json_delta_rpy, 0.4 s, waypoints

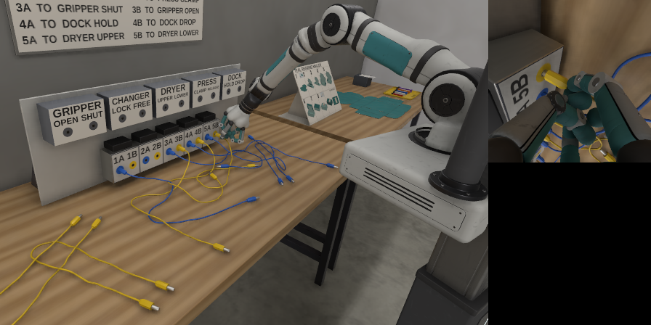R 821 95 63, 42 33 -85, -87 41 -27, 26, tips 0 29 98, 7 -1 144, 16 22 108, -3 6 144, 14 5 119. Base. Camera -252 791 593, 71 -54 -45, -57 -82 9

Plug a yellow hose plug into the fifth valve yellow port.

{"arm": {"position": {"x": 17.0, "y": 6.0, "z": 4.9}, "rotation": {"roll": 0.0, "pitch": -0.3, "yaw": 0.0}, "grip": 0.17, "thumb": {"thumb_x": 0.0, "thumb_y": -0.7, "thumb_z": 2.0}, "index": {"index_x": -17.9, "index_y": 3.5, "index_z": -12.8}, "middle": {"middle_x": -0.1, "middle_y": 0.2, "middle_z": 0.2}, "ring": {"ring_x": 7.3, "ring_y": -15.5, "ring_z": -11.8}, "little": {"little_x": 1.4, "little_y": 0.7, "little_z": -2.4}}, "base": {"forward": -0.2, "left": -0.1, "turn_left": 0.0}}
